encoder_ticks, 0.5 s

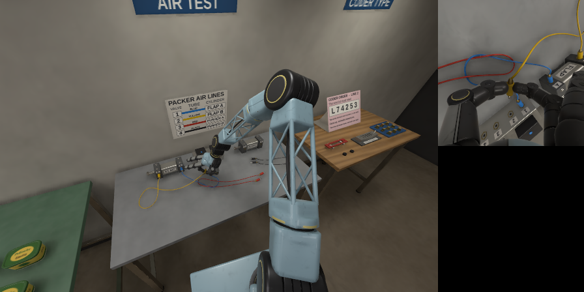R joints 24 47 31 110 -2 19 -67, 724 89 90, 15 35 -92, 39 84 38, 6, tips 0 -17 157, 30 122 159, 0 13 159, -30 124 157. Torso joints 605. Base. Camera 22 181 916, 73 -19 -65, -26 -97 0
2326,2585,2396,3298,2023,2268,1286,6,0,-17,157,30,122,159,0,13,159,-30,124,157,605,0,0,2048

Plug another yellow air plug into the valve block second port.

2422,2709,2483,3139,1946,2419,1043,0,0,-3,149,30,127,155,0,-10,145,-30,124,157,606,0,0,2048
